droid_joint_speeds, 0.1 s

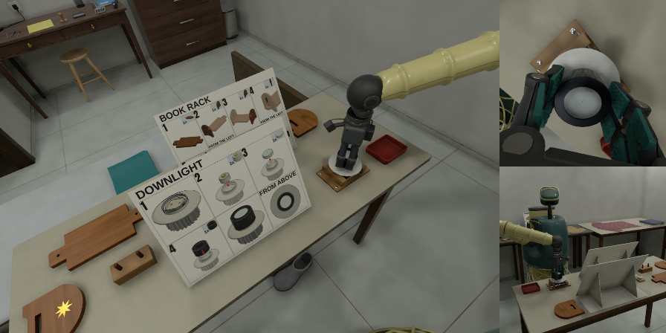R joints 134 49 49 117 -67 -74 -153, 647 -237 80, 0 0 -100, 45 -89 0, 57. Torso joints 405. Camera 385 289 680, 56 -35 -75, -62 -78 -11

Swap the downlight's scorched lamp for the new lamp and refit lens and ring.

[-0.02, 0.00, -0.01, 0.01, -0.02, 0.04, -0.05, 0.34, -0.001]
